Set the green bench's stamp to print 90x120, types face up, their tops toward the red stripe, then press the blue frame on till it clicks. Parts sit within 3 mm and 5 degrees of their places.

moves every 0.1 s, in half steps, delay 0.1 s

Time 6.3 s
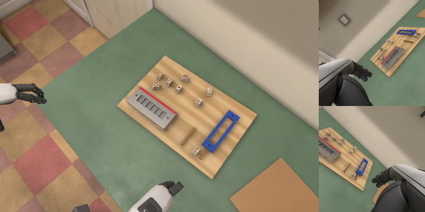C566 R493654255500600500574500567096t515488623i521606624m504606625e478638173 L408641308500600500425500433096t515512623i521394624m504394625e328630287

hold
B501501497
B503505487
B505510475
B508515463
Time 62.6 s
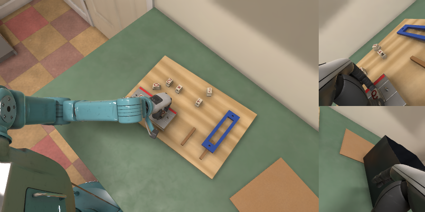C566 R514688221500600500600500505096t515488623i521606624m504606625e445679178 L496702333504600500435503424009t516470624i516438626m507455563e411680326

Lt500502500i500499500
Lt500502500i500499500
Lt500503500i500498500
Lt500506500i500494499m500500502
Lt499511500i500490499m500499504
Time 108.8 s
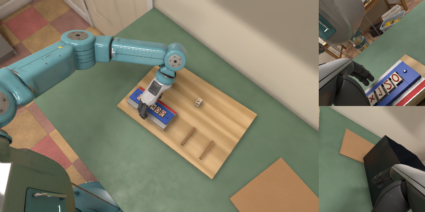C566 R514688221500600500600500505096t515488623i521606624m504606625e445679178 L486702340498600501564501577075t516498625i521408626m504408626e438644358

L500482500
L500462497
L497448483e496474513
L494444466e496470516
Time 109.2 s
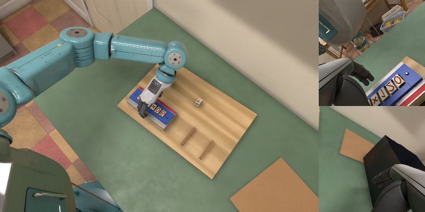C566 R514688221500600500600500505096t515488623i521606624m504606625e445679178 L486696340498600501564501577076t516499624i521408626m504408626e437640360

L492454451
L490468441
L491480444
L492488456
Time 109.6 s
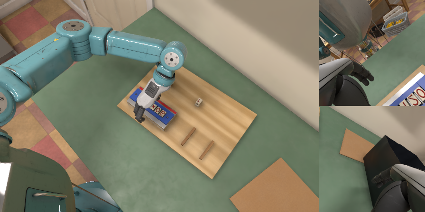C566 R514688221500600500600500505096t515488623i521606624m504606625e445679178 L484687329498600502564500577076t516499624i521408626m504408626e437638361

L497496475
hold
hold
hold
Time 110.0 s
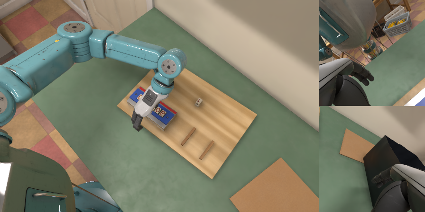C566 R514688221500600500600500505096t515488623i521606624m504606625e445679178 L484687324498600501564500577076t516499624i521408626m504408626e437638361

hold
hold
hold
hold
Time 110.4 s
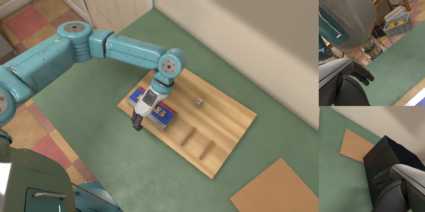C566 R514688221500600500600500505096t515488623i521606624m504606625e445679178 L484687325498600501564501577076t516499624i521408626m504408626e437638361

hold
hold
hold
hold
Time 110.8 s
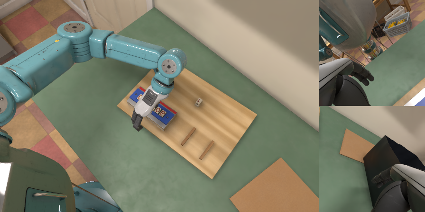C566 R514688221500600500600500505096t515488623i521606624m504606625e445679178 L484687325498600501564501577076t516499624i521408626m504408626e437638361

done
